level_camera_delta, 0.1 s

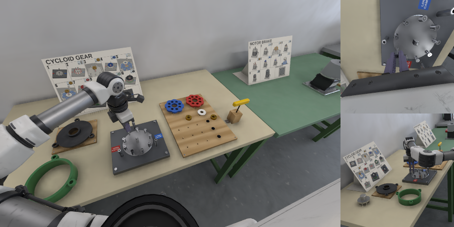R -189 471 373, 0 100 0, 64 0 -77, 10. Base. Camera 535, 0 72 70, 100 0 0

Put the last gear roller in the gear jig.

R500503500500500500490 B500500500
